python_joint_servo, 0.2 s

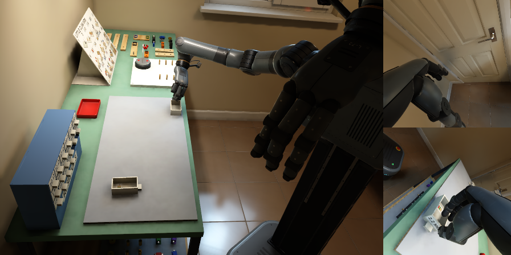R joints -32 53 55 55 99 -99 -131, 120 -730 64, 33 -13 -94, 52 85 6, 20, tips 17 29 123, 25 65 125, 6 65 125, -13 41 67. L joints 106 52 -58 90 80 -98 61, 603 60 581, 0 0 -100, -100 0 0, 96, tips 17 13 122, 29 -106 123, 6 -107 125, -18 -107 121. Torso joints 701. Camera 923 182 812, -57 -55 -61, -75 65 11
right.servo_j([-0.550, 0.928, 0.963, 0.953, 1.725, -1.726, -2.291])
right.gripper.move(0.020)
right.move_thumb(0.017, 0.029, 0.123)
right.move_index(0.025, 0.065, 0.125)
right.move_middle(0.006, 0.065, 0.125)
right.move_ring(-0.013, 0.041, 0.067)
left.servo_j([1.856, 0.902, -1.014, 1.578, 1.405, -1.710, 1.056])
left.gripper.move(0.096)
left.move_thumb(0.017, 0.013, 0.122)
left.move_index(0.029, -0.106, 0.123)
left.move_middle(0.006, -0.107, 0.125)
left.move_ring(-0.018, -0.107, 0.121)
torso.move(0.701)

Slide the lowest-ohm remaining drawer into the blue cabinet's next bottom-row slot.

right.servo_j([-0.521, 0.932, 0.936, 0.906, 1.709, -1.718, -2.318])
right.gripper.move(0.011)
right.move_thumb(0.017, 0.033, 0.123)
right.move_index(0.025, 0.060, 0.125)
right.move_middle(0.006, 0.060, 0.125)
left.servo_j([1.856, 0.900, -1.014, 1.576, 1.404, -1.710, 1.056])
